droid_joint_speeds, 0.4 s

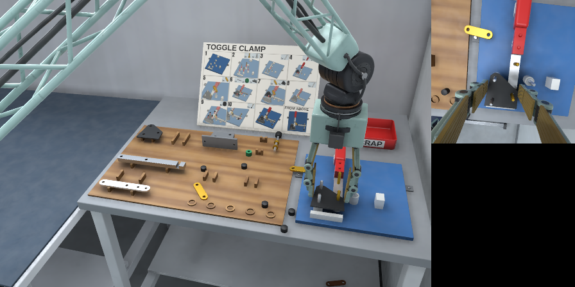R joints 78 53 85 0 42 -44, 212 -874 58, 0 0 -100, -56 -83 0, 77. Torso joints 154. Base. Camera -472 -406 744, 81 -20 -55, -28 -96 -6

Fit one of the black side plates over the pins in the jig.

[0.00, 0.01, 0.00, 0.00, -0.01, 0.00, 0.62, 0.000, 0.000, 0.000, 0.000]
